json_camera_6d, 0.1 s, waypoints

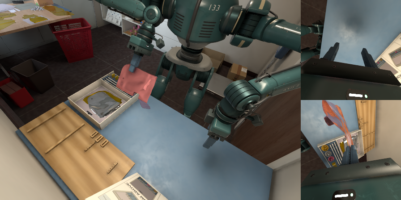R -73 -128 601, -40 86 31, -46 11 -88, 2. L 210 128 517, -8 67 74, -46 63 -63, 70. Base. Camera 1371, 8 -67 -74
{"right": {"position": [-0.073, -0.128, 0.601], "rotation": [0.797, 0.491, -0.352, -0.456, 0.108, -0.883], "gripper": 0.002}, "left": {"position": [0.210, 0.128, 0.517], "rotation": [0.886, 0.387, -0.255, -0.456, 0.633, -0.626], "gripper": 0.070}, "base": [0.000, 0.000, 0.000]}

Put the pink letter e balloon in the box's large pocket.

{"right": {"position": [-0.175, -0.156, 0.612], "rotation": [0.793, 0.498, -0.350, -0.453, 0.099, -0.886], "gripper": 0.005}, "left": {"position": [0.210, 0.128, 0.517], "rotation": [0.886, 0.391, -0.250, -0.457, 0.634, -0.624], "gripper": 0.070}, "base": [0.000, 0.000, 0.000]}
